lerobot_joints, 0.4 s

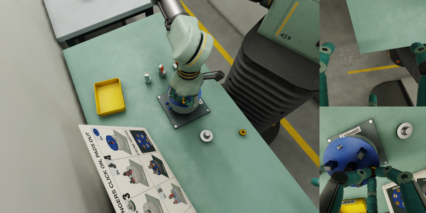R joints 116 34 -111 103 -100 96 -163, 485 -161 137, 1 0 -100, 95 30 1, 9, tips 0 -12 145, 12 7 146, -12 5 146. L joints 121 49 -105 95 -111 120 -86, 486 304 217, 0 0 -100, 0 -100 0, 142, tips 0 82 147, 71 -41 147, -71 -41 147. Torso joints 279. Base. Camera 731 3 689, -28 -34 -90, -68 73 -6
{"right_j1.pos": 115.8, "right_j2.pos": 33.9, "right_j3.pos": -110.6, "right_j4.pos": 103.3, "right_j5.pos": -99.8, "right_j6.pos": 95.6, "right_j7.pos": -162.7, "right_grip.pos": 7, "right_thumb_x.pos": 0.0, "right_thumb_y.pos": -11.5, "right_thumb_z.pos": 145.1, "right_index_x.pos": 11.7, "right_index_y.pos": 6.7, "right_index_z.pos": 145.7, "right_middle_x.pos": -12.2, "right_middle_y.pos": 5.1, "right_middle_z.pos": 145.8, "left_j1.pos": 121.0, "left_j2.pos": 49.5, "left_j3.pos": -104.8, "left_j4.pos": 95.3, "left_j5.pos": -110.6, "left_j6.pos": 120.1, "left_j7.pos": -86.4, "left_grip.pos": 100, "left_thumb_x.pos": 0.0, "left_thumb_y.pos": 82.0, "left_thumb_z.pos": 146.6, "left_index_x.pos": 71.1, "left_index_y.pos": -41.0, "left_index_z.pos": 146.5, "left_middle_x.pos": -71.1, "left_middle_y.pos": -41.0, "left_middle_z.pos": 146.5, "t1.pos": 278.6, "forward.pos": 0.0, "left.pos": 0.0, "turn_left.pos": 0.0}

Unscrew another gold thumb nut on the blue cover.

{"right_j1.pos": 115.4, "right_j2.pos": 34.2, "right_j3.pos": -109.4, "right_j4.pos": 103.2, "right_j5.pos": -100.4, "right_j6.pos": 97.1, "right_j7.pos": -140.2, "right_grip.pos": 8, "right_thumb_x.pos": 0.0, "right_thumb_y.pos": -17.0, "right_thumb_z.pos": 145.7, "right_index_x.pos": 14.6, "right_index_y.pos": 8.0, "right_index_z.pos": 145.3, "right_middle_x.pos": -13.8, "right_middle_y.pos": 7.8, "right_middle_z.pos": 145.4, "left_j1.pos": 121.0, "left_j2.pos": 49.5, "left_j3.pos": -104.8, "left_j4.pos": 95.4, "left_j5.pos": -110.6, "left_j6.pos": 120.2, "left_j7.pos": -86.4, "left_grip.pos": 100, "left_thumb_x.pos": 0.0, "left_thumb_y.pos": 82.0, "left_thumb_z.pos": 146.6, "left_index_x.pos": 71.1, "left_index_y.pos": -41.0, "left_index_z.pos": 146.5, "left_middle_x.pos": -71.1, "left_middle_y.pos": -41.0, "left_middle_z.pos": 146.5, "t1.pos": 278.5, "forward.pos": 0.1, "left.pos": 0.0, "turn_left.pos": 0.0}
